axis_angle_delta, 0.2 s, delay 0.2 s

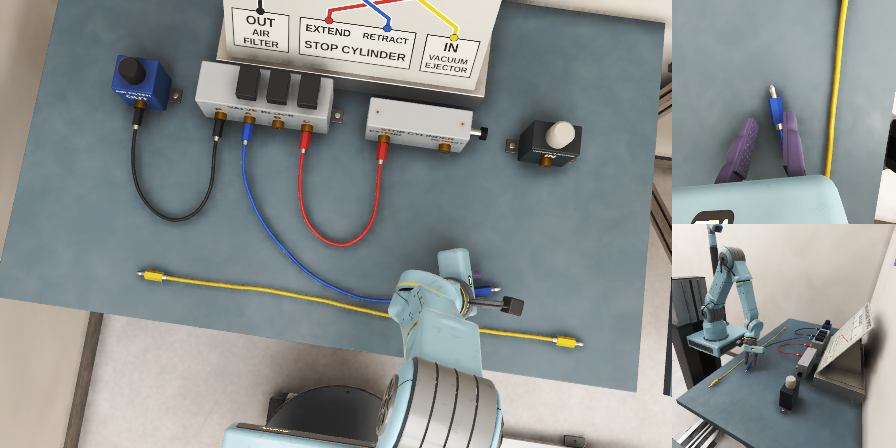R 455 -169 31, 15 -56 -82, -97 -26 0, 30. Camera 389 55 1105, 14 2 -99, 14 -99 0

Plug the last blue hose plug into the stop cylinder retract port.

position: 0.4 -1.4 -1.5; rotation: 0.09 0.05 1.00 0.5
